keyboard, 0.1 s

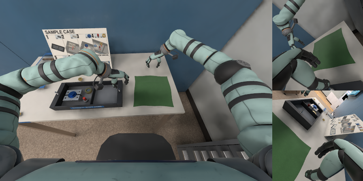R 116 429 480, 0 100 0, -100 0 8, 44, tips 12 11 104, 17 67 105, 4 68 106. L -80 385 289, 0 100 0, -87 0 -50, 44, tips 12 -11 105, 17 -67 105, 4 -68 105. Base. Head 0 52. Camera 1396, 0 84 55, 100 0 0

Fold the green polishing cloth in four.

R> f4 s1 x1 middle 0 -1 0 L> d8 f3 s2 e1
